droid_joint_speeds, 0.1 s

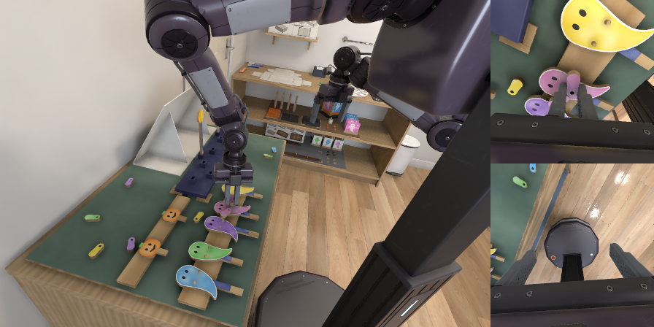R joints 0 1 -32 114 1 -113 31, 375 -36 1039, 0 0 -100, 0 -100 0, 110. L joints 43 71 -99 102 -48 -22 106, 233 352 848, -16 2 -99, -16 -99 0, 15. Torso joints 924. Base. Camera -296 553 1383, 75 -33 -57, -33 -94 11

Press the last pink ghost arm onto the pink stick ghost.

[0.00, 0.00, 0.00, 0.00, 0.00, 0.00, 0.00, 0.00, 0.00, -0.03, 0.00, -0.05, 0.01, 0.02, -0.01, 1.00, 0.000, 0.000, 0.000, 0.00]
